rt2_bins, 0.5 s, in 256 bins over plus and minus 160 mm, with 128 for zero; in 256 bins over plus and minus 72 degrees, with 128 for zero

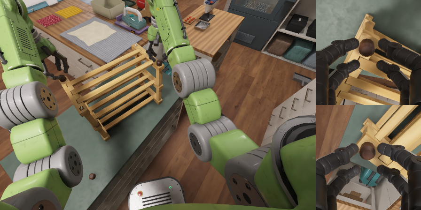R 643 -120 374, 0 0 -100, 31 95 0, 25, tips 19 -21 146, 18 21 147, -18 21 146, -18 -21 146. L 624 326 373, 0 0 -100, 83 -56 0, 25, tips 19 21 147, 18 -21 146, -18 -21 147, -18 21 147. Base. Camera 105 -12 801, 54 -10 -84, -19 -98 0

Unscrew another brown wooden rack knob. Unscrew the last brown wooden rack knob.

0 128 128 128 128 128 96 205 128 128 128 128 128 128 128 128 128 128 128 128 128 128 128 128 128 128 202 128 128 128 128 128 128 128 128 128 128 128 128 128 128 128
